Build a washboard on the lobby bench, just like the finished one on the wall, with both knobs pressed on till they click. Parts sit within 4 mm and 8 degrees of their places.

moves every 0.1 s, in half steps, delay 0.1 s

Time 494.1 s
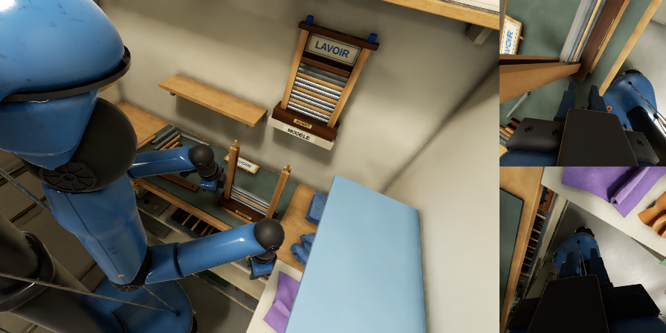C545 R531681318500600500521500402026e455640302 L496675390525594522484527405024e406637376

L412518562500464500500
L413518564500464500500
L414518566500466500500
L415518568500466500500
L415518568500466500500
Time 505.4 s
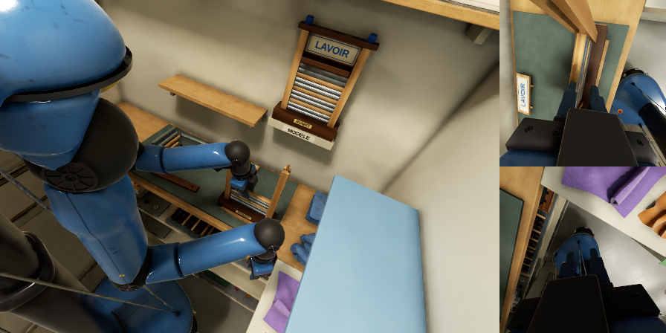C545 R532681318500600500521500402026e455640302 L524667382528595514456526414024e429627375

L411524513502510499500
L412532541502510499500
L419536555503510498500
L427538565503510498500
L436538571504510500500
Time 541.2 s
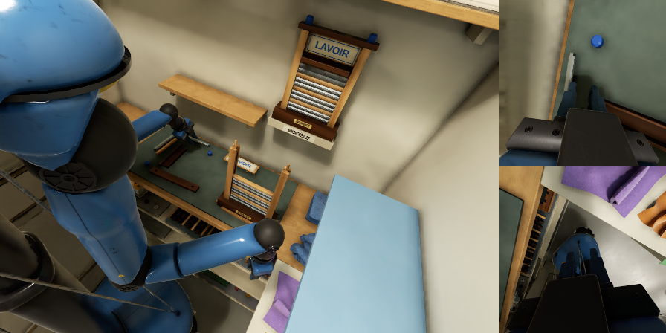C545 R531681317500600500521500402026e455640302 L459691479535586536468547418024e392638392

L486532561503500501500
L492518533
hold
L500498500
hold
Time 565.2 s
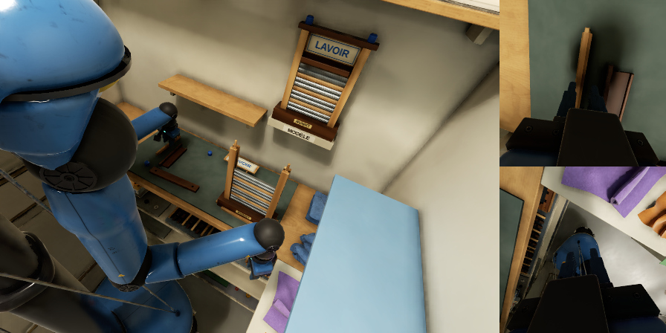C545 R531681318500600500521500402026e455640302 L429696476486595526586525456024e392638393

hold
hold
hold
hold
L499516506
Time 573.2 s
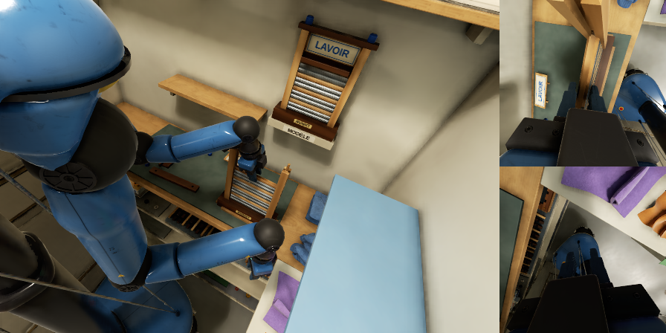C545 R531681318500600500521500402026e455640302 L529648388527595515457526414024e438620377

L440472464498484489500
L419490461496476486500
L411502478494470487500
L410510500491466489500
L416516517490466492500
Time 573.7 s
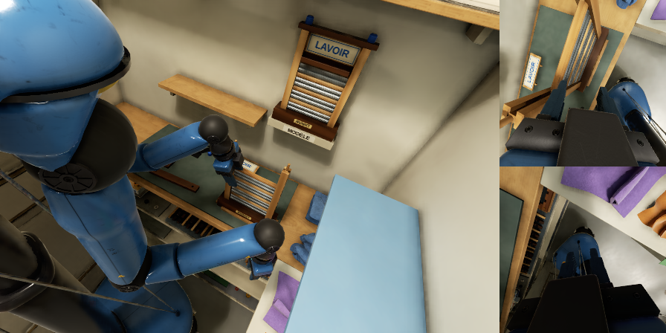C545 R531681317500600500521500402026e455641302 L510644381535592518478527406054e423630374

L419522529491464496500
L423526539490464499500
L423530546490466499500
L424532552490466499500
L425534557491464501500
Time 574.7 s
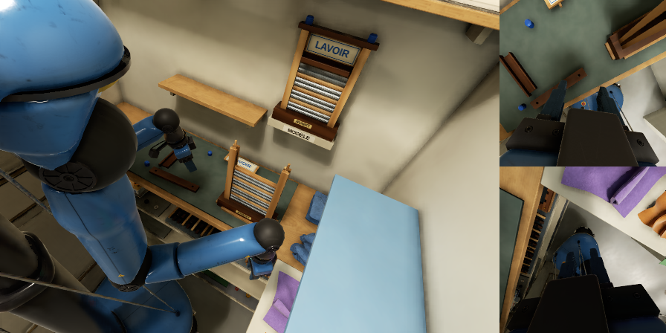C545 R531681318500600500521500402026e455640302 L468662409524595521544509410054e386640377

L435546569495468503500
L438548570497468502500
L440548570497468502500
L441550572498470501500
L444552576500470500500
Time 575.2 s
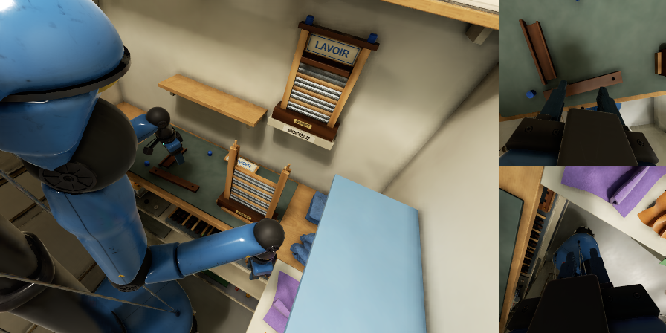C545 R531681317500600500521500402026e455640302 L450675429515596522569506428054e377641374

L446554576500468500500
L451556576502468499500
L461556574506468494500
L474552571511470491500
L492540555511476488500
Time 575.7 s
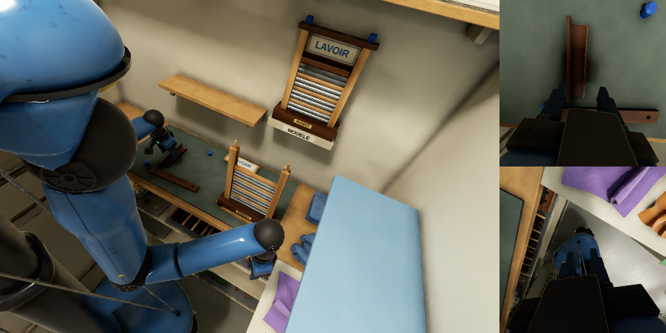C545 R531681318500600500521500402026e455640302 L437691449511596527588504452054e378641373

L508524535511484488500
L509510518509492492500
hold
hold
hold
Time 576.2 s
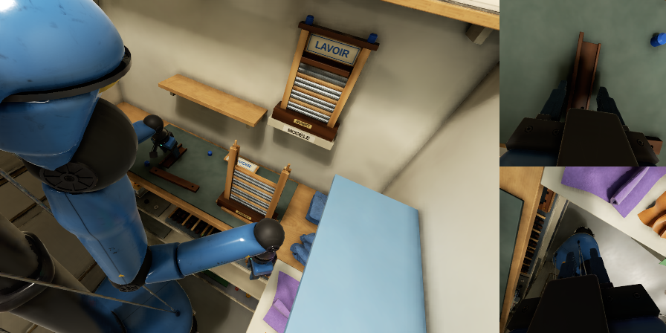C545 R531681318500600500521500402026e455640302 L438696456514593535592500462054e379641374

L504518510
L505534516
L505536516
L506532513
L504518507
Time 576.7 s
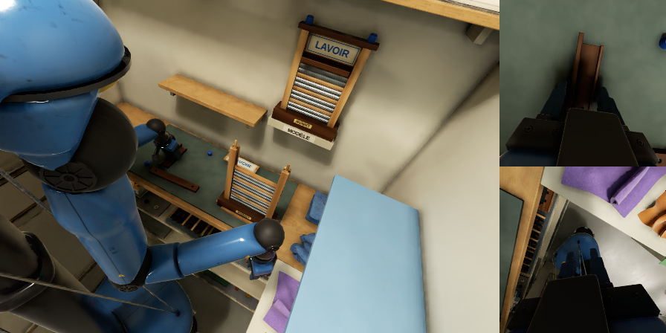C545 R531681318500600500521500402026e455640302 L439703459514593535592500461054e380641376

hold
hold
L499500498500500500460
L498500501500500500460
L498500501500500500460
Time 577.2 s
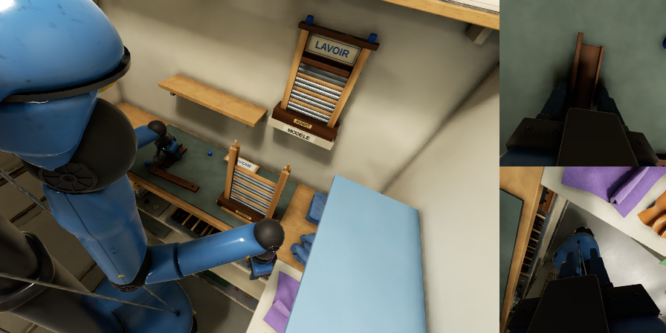C545 R531681317500600500521500402026e455640302 L439704459514593535592500461054e381641377

hold
L500500500500500500460
L500500500500500500490
L500500500500500500490
L500500500500500500490
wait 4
L512482490499506498500
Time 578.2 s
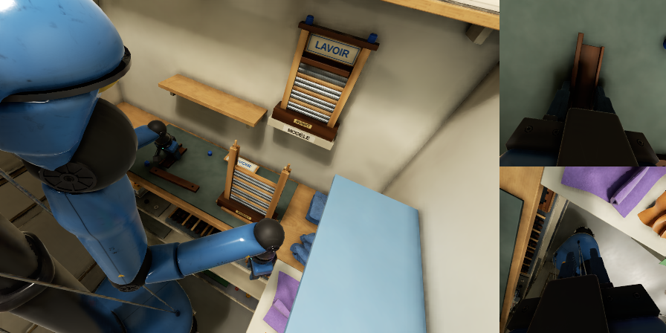C545 R531681318500600500521500402026e455640302 L439704460514593535592500461043e381641377

L528464477500512496500
L549460462500520493500
L566460451499530491500
L575456450499534491500
L577452454499532491500
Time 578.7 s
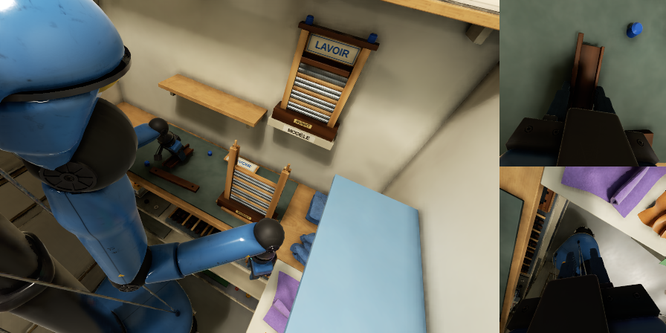C545 R531681318500600500521500402026e455641302 L449696452524592532585496447043e380641375

L578450456499532491500
L576450459499532491500
L566456466500528493500
L551464475501520494500
L528480487501512497500
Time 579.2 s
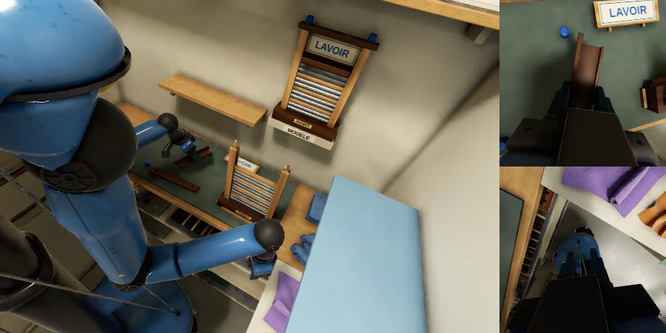C545 R531681318500600500521500402026e455640302 L469683440538590522565491425043e384641378

hold
L500498500
hold
hold
hold
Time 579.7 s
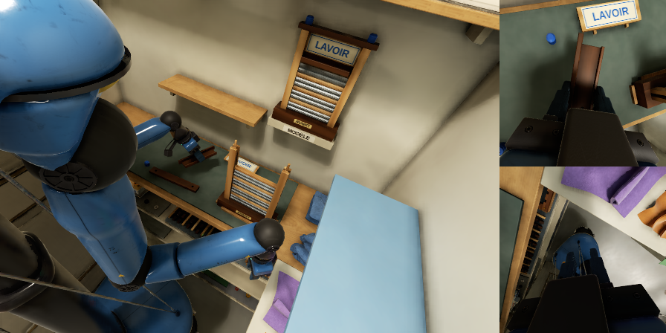C545 R531681318500600500521500402026e455640302 L473680438541589520561490422043e385640379

L525482487501510497500
L551462475502520496500
L568448469502528496500
L579440464503534493500
L583436462503536493500
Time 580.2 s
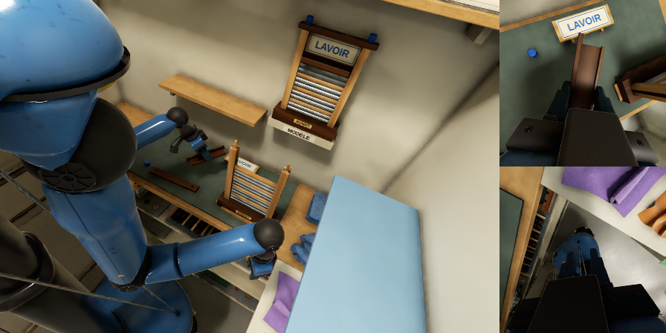C545 R531681317500600500521500402026e455640302 L485671432546587515547490412043e390640382

L581434463501536494500
L578434466503536493500
L576434467503536493500
L573434466504536495500
L571434467504536495500
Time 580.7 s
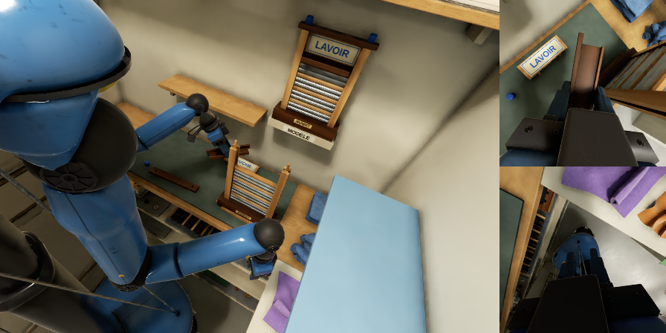C545 R531681318500600500521500402026e455641302 L507653422553584500513491401043e407636389

L571434467504536495500
L567434467502534496500
L563434465502536496500
L559434466505536497500
L554434462505536497500
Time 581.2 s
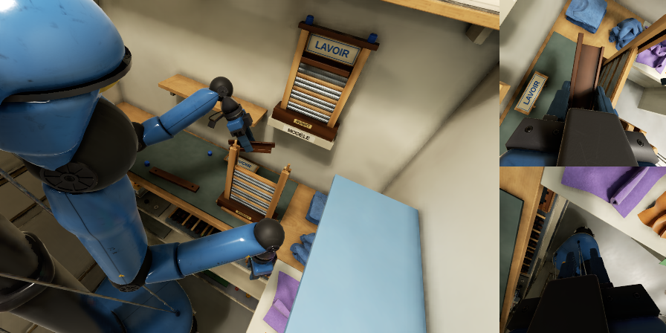C545 R531681318500600500521500402026e455640302 L526635413554583484478495403043e427626395

L547434454505534497500
L532438438506530499500
L515448422506524501500
L493468417504510502500
L474490422502498503500
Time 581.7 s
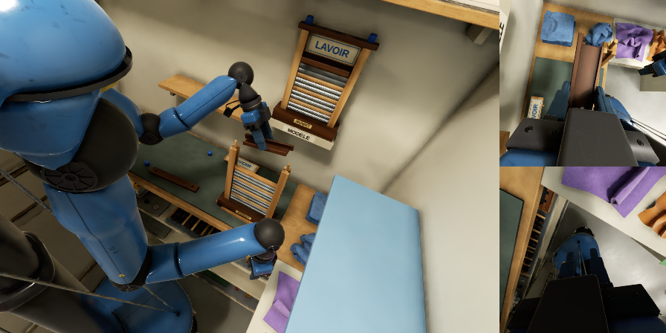C545 R531681318500600500521500402026e455640302 L534619396548584474453500412043e442615394

L468502438501494502500
L473506458
L486504481
hold
hold
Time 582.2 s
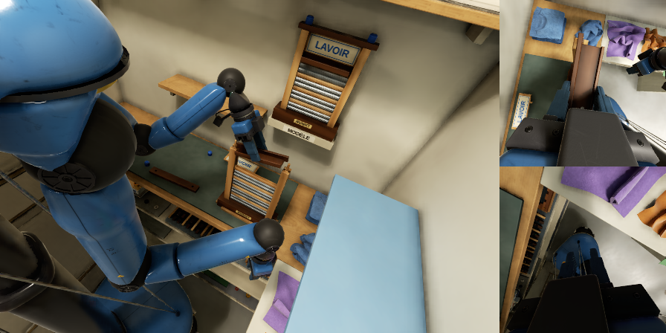C545 R531681317500600500521500402026e455640302 L528620384548584476455501411043e438619386

hold
L499510498500500504500
L496522498503500508500
L496530498504500507500
L499536498504500507500
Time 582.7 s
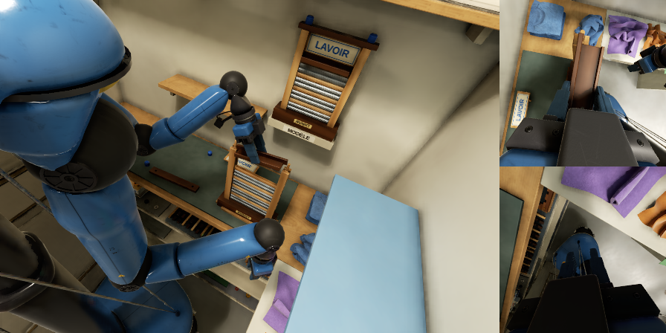C545 R531681317500600500521500402026e455640302 L528623384545587477455500411043e438619386

L500542500504500507500
L500546500505500508500
L500560500506500513500
L500570500507500515500
L500558500505500508500
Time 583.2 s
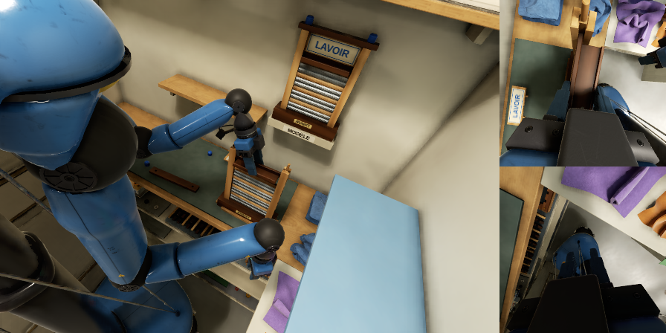C545 R531681318500600500521500402026e455640302 L528638384536591482455500411043e437621384

L497538499
L497518499
L500504500500500500500
L500500500
hold
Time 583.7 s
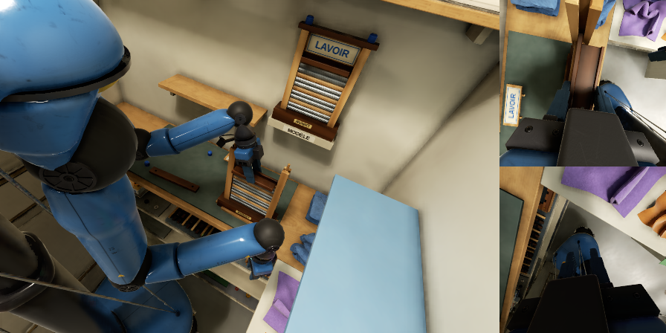C545 R531681318500600500521500402026e455640302 L528645384534593483455500411043e435622383

L500500500500500500514
L500500500500500500513
hold
hold
hold
hold
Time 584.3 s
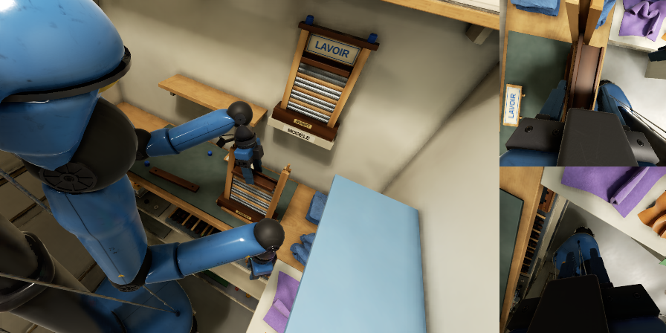C545 R531681318500600500521500402026e455641302 L528645384534593483455500411056e435622383

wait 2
L489472502
L474450500505500497515
L458460482514498489500
L442482461523496483500
L423498461519496481500
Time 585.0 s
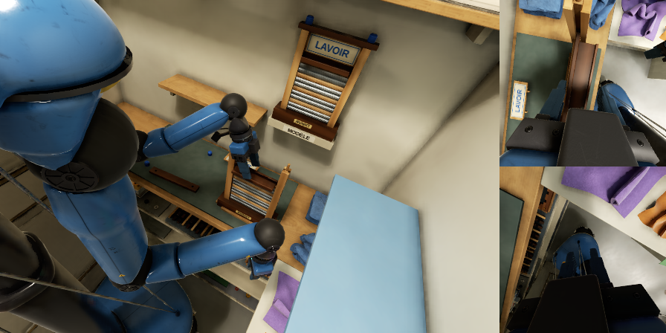C545 R532681318499600500521500402026e455640302 L523638382538592488456507411056e432624382

L410506474511496479500
L407512502500498481500
L410518530488500484500
L424522555482502483500
L438524570481504481500
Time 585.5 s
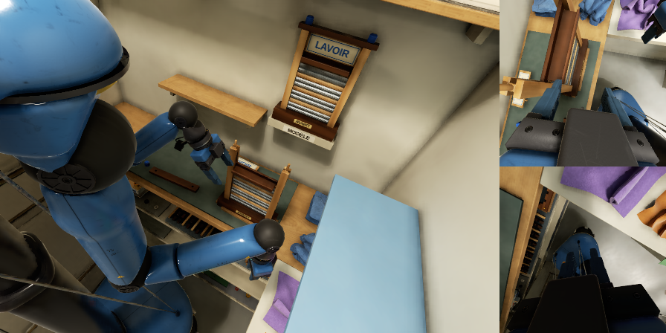C545 R531681317500600500521500402026e455640302 L500639379554584494461519410071e404638378

L455530578480506479500
L468536581483506477500
L479542584489506479500
L487546584492506479500
L497550585493508478500
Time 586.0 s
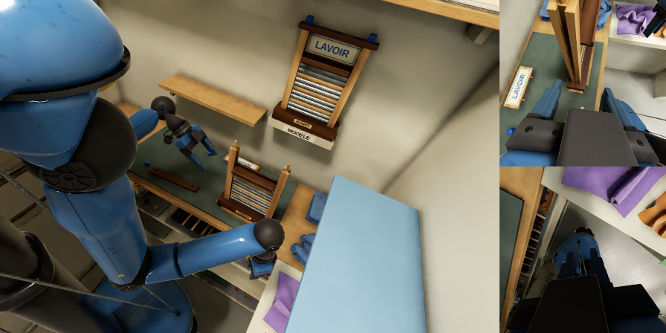C545 R531681317500600500521500402026e455640302 L488648401569569478459512410071e384640378

L503554581495508477500
L508548568497506481500
L507538552500504486500
L503522527502502492500
L500506507
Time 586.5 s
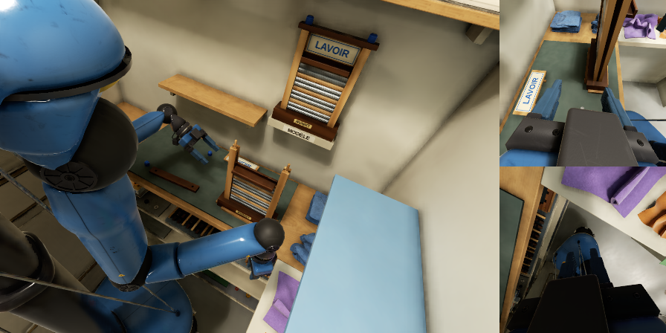C545 R531681318500600500521500402026e455640302 L489662421579554469455516412071e387640382

hold
hold
hold
hold
R500502500
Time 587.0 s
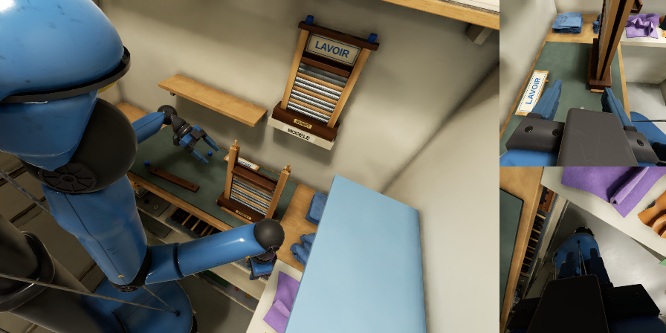C545 R531681317500600500521500402026e455640302 L489662422579553470455517412071e387640383

R500506500e497508499 L500498500e501508502
R500514500e500518500 Le501518502
R500522500e500524500 Le502524503
R500528500e497528499 Le505528504
R500532500e497534499 Le505534504
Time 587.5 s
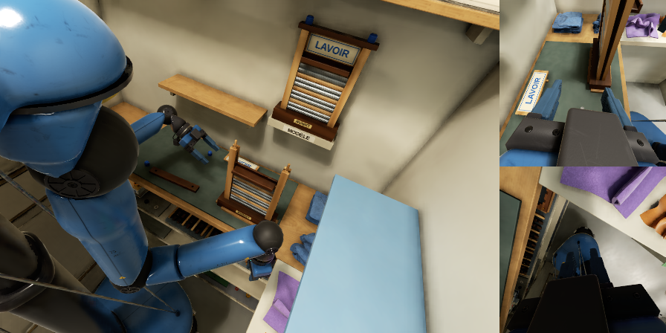C545 R531684318500600500521500402026e455644302 L489662422579553470455517412071e387643383

R500536500e500538500 Le506538506
R500536500e500538500 Le507538507
R500536500e500538500 Le507536507
R500534500e500536500 Le507534507
R500530500e497532499 Le507532507
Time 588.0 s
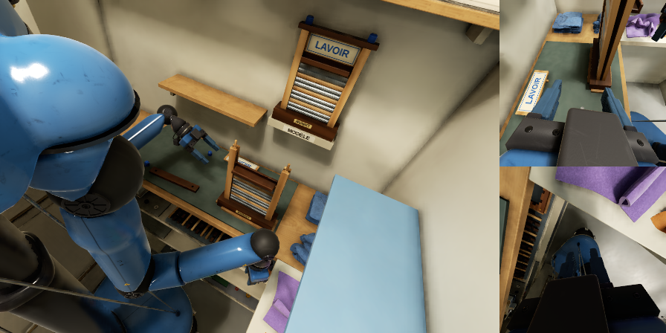C545 R531694318500600500521500402026e455654302 L489662422579553470455517412071e389653385

R500526500e497526499 L500500500e506526506
R500520500e497520499 Le505518504
R499512498e497512499 L500500500
hold
R500500500
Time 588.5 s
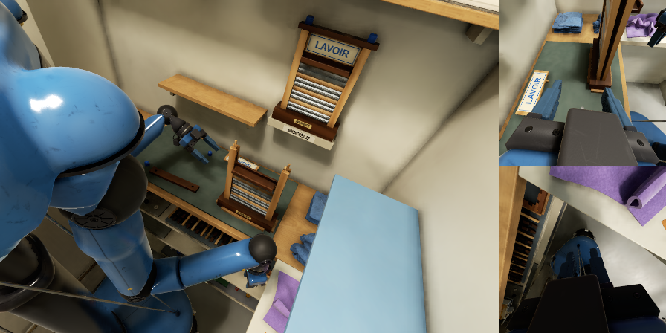C545 R531701317500600500521500402026e455660302 L489662422579553470455517412071e390659386

hold
hold
L502504503498500501500
L509520518494498506500
L518538536490498511500
L526556550490502514500
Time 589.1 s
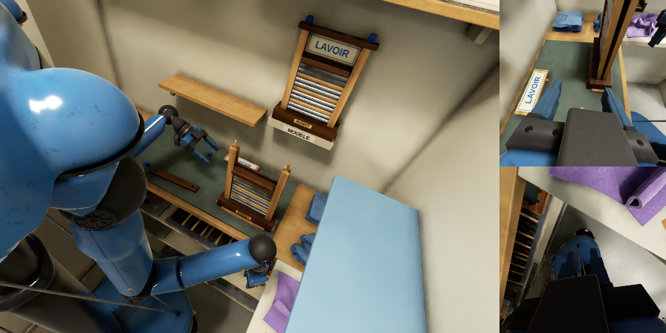C545 R531701317500600500521500402026e455660302 L490664424578554469455514412071e392659388

L534564559491504513500
L534564566493504511500
L527558570497504514500
L524554577501502513500
L524552579504500514500
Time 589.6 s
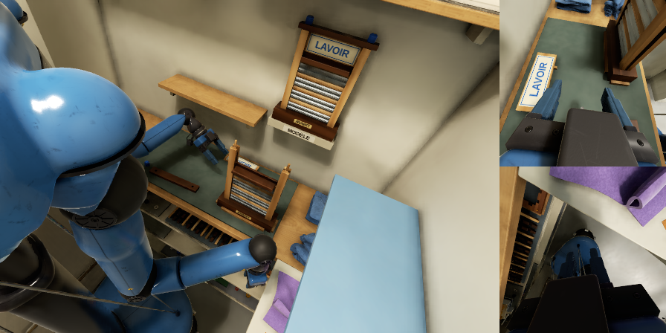C545 R531701318500600500521500402026e455660302 L498681441570560462451502413071e404653403

L525550581506498517500
L528546582510496520500
L527538570513494520500
L523528552512492519500
L513514528
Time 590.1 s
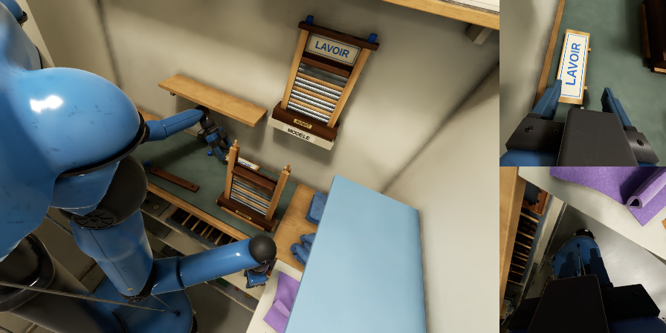C545 R531701318500600500521500402026e455660302 L506694462560573467453499412071e419638421

hold
hold
hold
L510510496
L520520494501498502500
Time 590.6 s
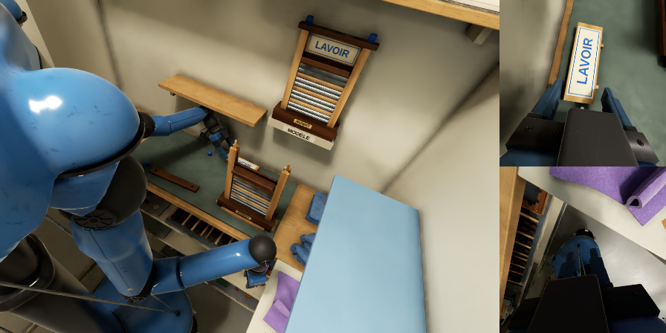C545 R531701317500600500521500402026e455660302 L507696465558576471455500411071e422635424

L521522492
L516520492
L508512495
hold
hold
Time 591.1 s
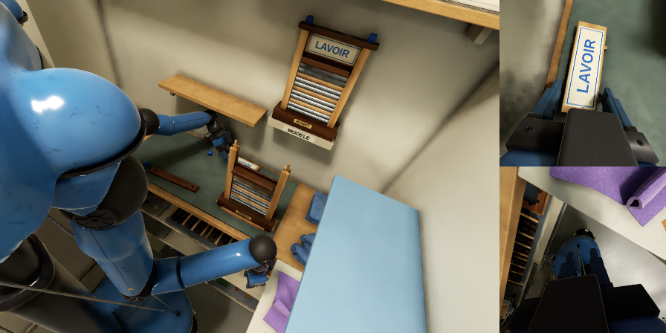C545 R531701318500600500521500402026e455660302 L512701464557577471455500410071e426631425

L500500500500500500460
L500500500500500500460
L500500500500500500460
L499500498500500500460
L499500498500500500490
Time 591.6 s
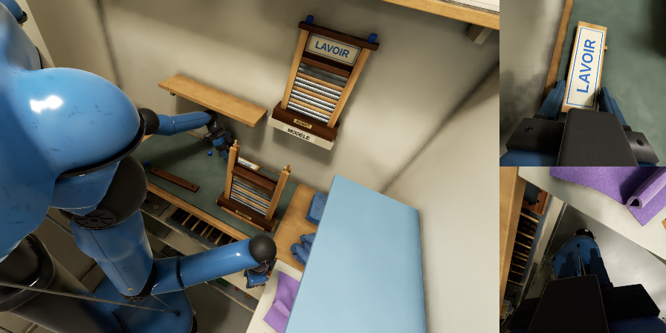C545 R531701318500600500521500402026e455660302 L512701464557577471455500410059e426631425

L500500500500500500490
L500500500500500500490
hold
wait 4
L499482491505502497500
L497466481512502493500
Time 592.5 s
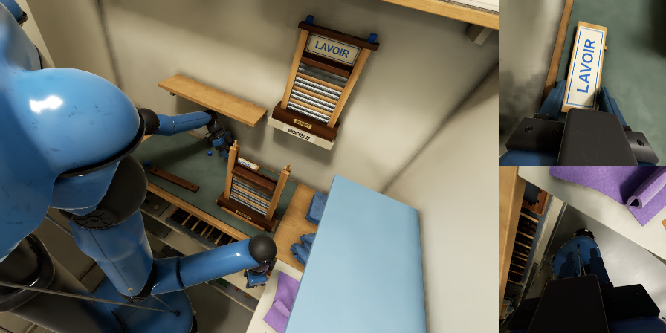C545 R531701318500600500521500402026e455660302 L512701464557577471455500410059e426631425

L495460465520502487500
L495460454524502482500
L498458447526502481500
L499456449528502480500
L501452450528504480500
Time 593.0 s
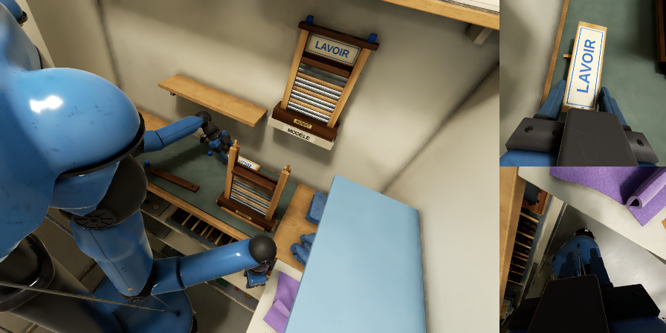C545 R531701317500600500521500402026e455660302 L510691454566574485455522413059e414648408

L503448448528504480500
R500500500 L505452455524502482500
L504460465518500487500
L503476482509500492500
L501492494
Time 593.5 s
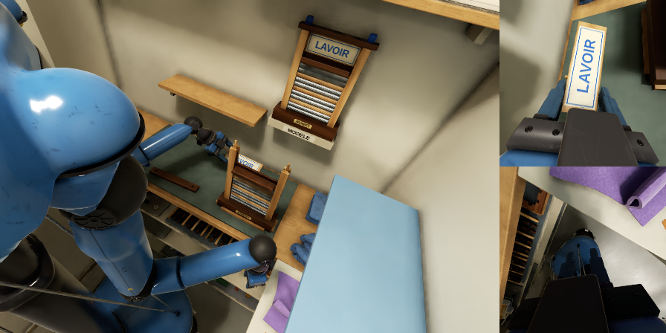C545 R531701317500600500521500402026e455660302 L511678441577564500460549423059e403656393

hold
hold
L503478486510500494500
L506452468520500487500
L507432455525502484500
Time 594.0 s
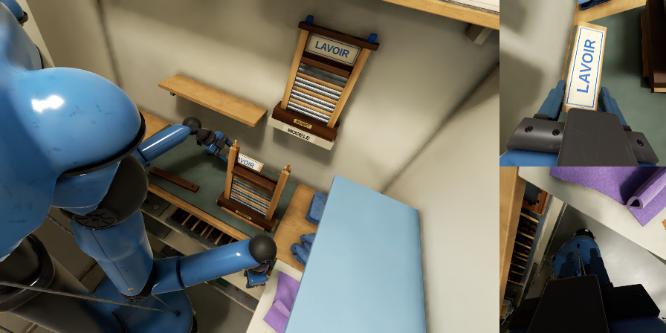C545 R531701318500600500521500402026e455660302 L511676440579562503461553425059e402657392

L510418451527502483500
L512410452527500483500
L512404455527498483500
L511402460524498482500
L509400466524498485500
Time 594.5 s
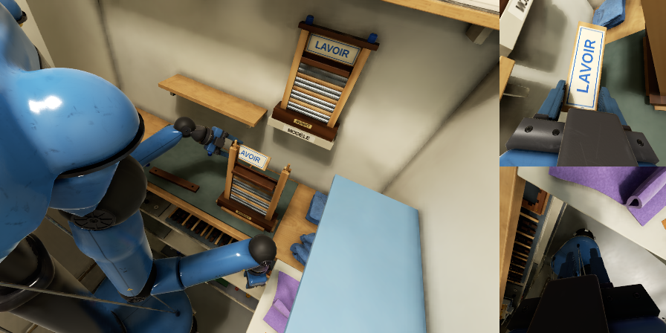C545 R531701317500600500521500402026e455660302 L514653427587546517471576442059e397659384

L505398471523498488500
L502398473519498488500
L496398474520496490500
L493398474521496492500
L489400467522496491500
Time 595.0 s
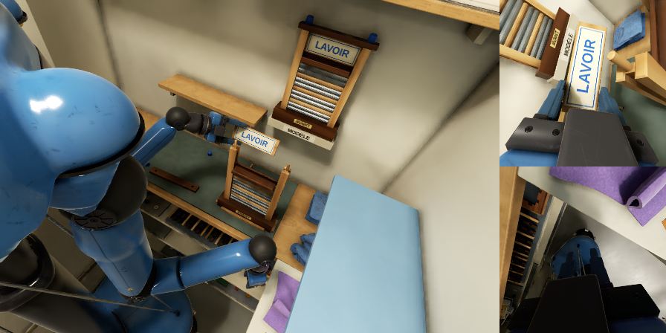C545 R531701317500600500521500402026e455660302 L514625419591531528482589459059e403658383

L486410459527494490500
L492436446530494488500
L505462433532496487500
L520494423532498487500
L532518423530498488500
